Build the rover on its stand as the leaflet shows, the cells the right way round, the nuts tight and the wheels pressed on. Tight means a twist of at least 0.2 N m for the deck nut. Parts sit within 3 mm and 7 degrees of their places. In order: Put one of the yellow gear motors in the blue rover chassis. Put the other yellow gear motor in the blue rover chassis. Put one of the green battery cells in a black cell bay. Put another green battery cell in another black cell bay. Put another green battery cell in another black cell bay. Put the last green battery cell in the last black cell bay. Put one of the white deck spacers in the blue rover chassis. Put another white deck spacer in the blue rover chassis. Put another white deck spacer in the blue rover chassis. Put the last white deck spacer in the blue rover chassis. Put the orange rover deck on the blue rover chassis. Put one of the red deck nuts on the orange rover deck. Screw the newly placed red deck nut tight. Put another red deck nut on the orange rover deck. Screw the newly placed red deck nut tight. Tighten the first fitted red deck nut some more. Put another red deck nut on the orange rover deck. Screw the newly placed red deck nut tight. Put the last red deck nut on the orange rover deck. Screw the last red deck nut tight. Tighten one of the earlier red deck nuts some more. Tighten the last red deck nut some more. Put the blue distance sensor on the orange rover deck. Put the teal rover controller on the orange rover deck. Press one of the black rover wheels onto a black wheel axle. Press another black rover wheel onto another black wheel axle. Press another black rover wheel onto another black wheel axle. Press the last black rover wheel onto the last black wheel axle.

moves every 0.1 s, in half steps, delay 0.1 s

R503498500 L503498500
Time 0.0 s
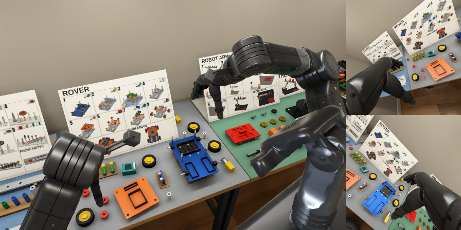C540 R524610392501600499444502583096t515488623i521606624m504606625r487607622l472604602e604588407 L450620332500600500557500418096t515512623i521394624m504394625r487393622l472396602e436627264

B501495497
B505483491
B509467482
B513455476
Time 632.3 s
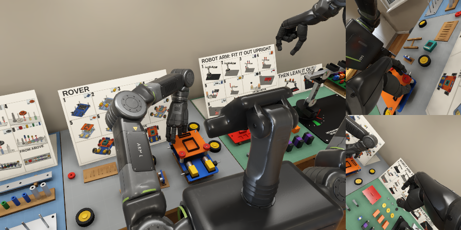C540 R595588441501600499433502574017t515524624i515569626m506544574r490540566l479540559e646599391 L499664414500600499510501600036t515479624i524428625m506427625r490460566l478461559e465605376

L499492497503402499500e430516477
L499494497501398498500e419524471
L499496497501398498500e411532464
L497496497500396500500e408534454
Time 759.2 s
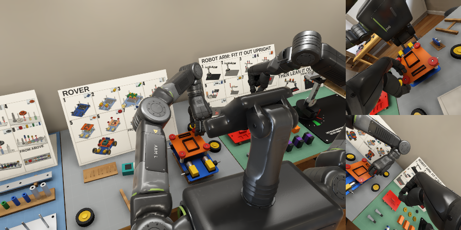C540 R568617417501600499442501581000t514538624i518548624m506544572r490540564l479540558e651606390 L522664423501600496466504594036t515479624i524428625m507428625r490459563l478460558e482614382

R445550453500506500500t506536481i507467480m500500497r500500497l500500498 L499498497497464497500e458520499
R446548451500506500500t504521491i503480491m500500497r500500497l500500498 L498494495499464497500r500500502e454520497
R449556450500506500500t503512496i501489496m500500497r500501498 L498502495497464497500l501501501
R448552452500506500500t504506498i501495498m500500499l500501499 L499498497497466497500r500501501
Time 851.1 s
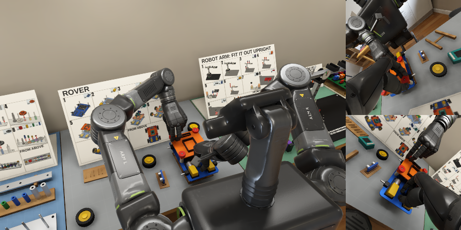C540 R524674384500600499456501590000t515536624i516558625m506544574r491540567l479539560e592603413 L498664414503600496456505590019t515473626i522439626m505439626r489457556l478458551e453615374

Ri498504501 Lt511485497i499505500m499505500
Ri498504501 Lt502481495
Lt493486496i499503500
Rt503497502 Lt489494498
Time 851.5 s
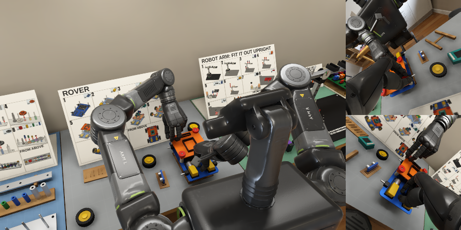C540 R524674384500600499456501590000t515537624i516558625m506544574r491540567l479539560e592603413 L498664413503600496456505590004t529460624i522441627m503440627r489457556l478458551e453615374

Lt486502499
Lt485507500
Rt502496501i498503501
Rt502495501 Lt486503501
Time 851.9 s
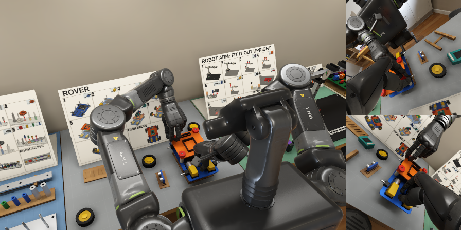C540 R524674384500600499456501590000t516538625i516559626m507544575r491540567l478539560e592603413 L498664413502600495456505590006t525462624i522443626m503439627r490457556l477458551e453615374

Ri498502501 Lt484504501i500502500
Lt484504502i499503500
Rt501495501 Lt484506501
Li499503499
Ri498503500 L506500502500500500500t489496498
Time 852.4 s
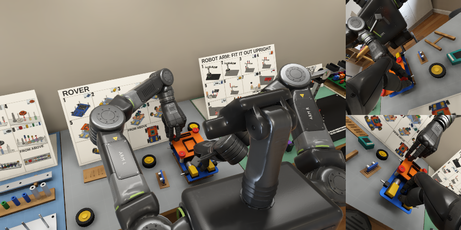C540 R524674384500600499456500590000t515537625i516557626m506543574r491540567l478539560e592603413 L497664413502600496456505589014t518470627i521443627m503439628r490457556l477458551e452615374

hold
Rt501495500
L503498503
hold
L502498505498500499500
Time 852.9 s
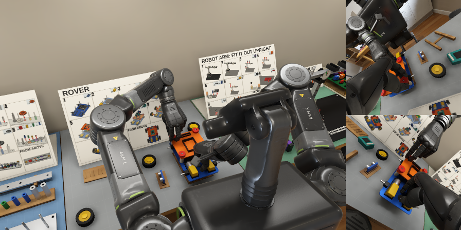C540 R524674385500600499456500590000t516535624i516557625m507544574r491540567l478539560e592603413 L497664413502600495456505589017t511473626i521443627m503438628r490457556l477458551e453615374

L502498505
Ri497505501 L504498506499500497500
Rt500497502 L502498505499500497500t502486497
L502498505t504484496
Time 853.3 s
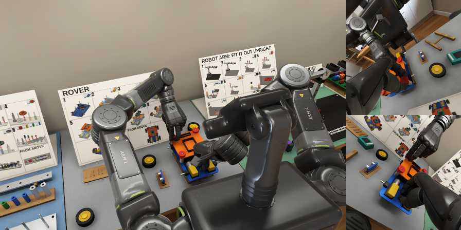C540 R524674385500600500456500590000t516535624i516557625m506544574r491540567l478539560e592603413 L497664414503600494456507589017t508472626i521441627m503437628r490457556l477458551e454615375

Rt500498502 Lt505481495
Rt500497501 Lt506479494i499507498
Lt507478494
Lt508478493
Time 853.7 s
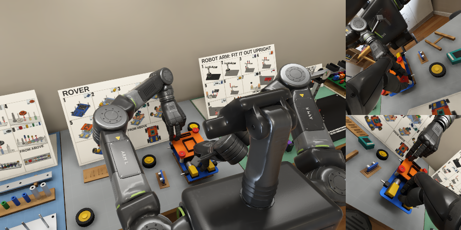C540 R524674384500600499456501590000t515537625i516558626m507544574r491540567l478539560e592603413 L497664414503600493456508589016t510469625i522439627m503435628r490458556l477458551e454616375

Rt500496501
hold
hold
hold
Ri498504500 L507498498504534501500
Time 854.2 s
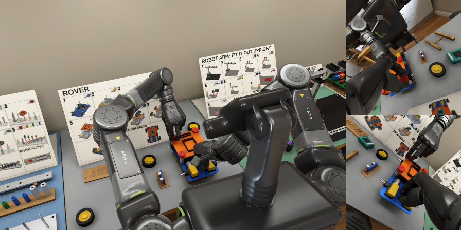C540 R524674384500600499456501590000t515536624i516558626m507544574r491540567l478539560e592603413 L497664414503600493456508590015t515467625i522439628m503435629r490457556l477458551e454616375

L509498499506570500500e552476516
Rt499496501 L510498497508592501500e568448513
L507496498508588501500e561438504
L505496498504560501500
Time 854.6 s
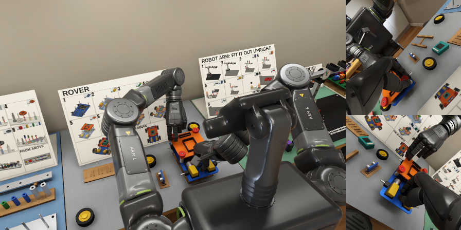C540 R524674384500600499456501590000t515537624i516558625m507544575r491540567l478539560e592603413 L497664414500600496498504600013t522465625i521438628m503437628r490457556l477458551e461612377

Lt491498500
L503500499500506500500t487499500
Lt486499499
Ri498502501 L504498500t487495498
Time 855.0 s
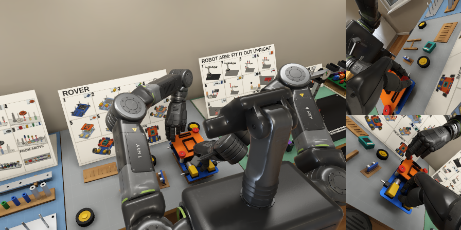C540 R524674384500600499456501590000t515537624i516559625m506544574r491540567l479539560e592603413 L497664414499600497516503599014t521468626i521440627m503438628r489457556l477458551e466607377

Lt490491496
Lt492487495i499506498
Ri497502501 Lt493485495
hold
Lt492511499i500495500m500495500
hold
